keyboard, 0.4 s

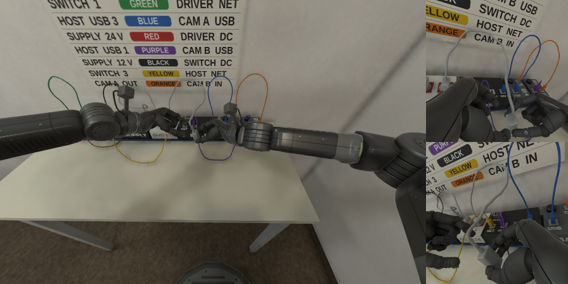R -50 348 380, -84 55 1, 4 3 100, 20, tips 15 27 124, 24 62 126, 6 61 125, -10 43 56, -22 41 51. L -102 308 379, 81 59 -1, -1 0 -100, 26, tips 15 -18 124, 15 -75 125, 7 -44 74, -10 -41 66, -21 -39 60. Base. Head 0 35. Camera 466, 0 70 71, 100 0 0

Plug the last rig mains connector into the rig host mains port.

R> x15 L> d4 f2
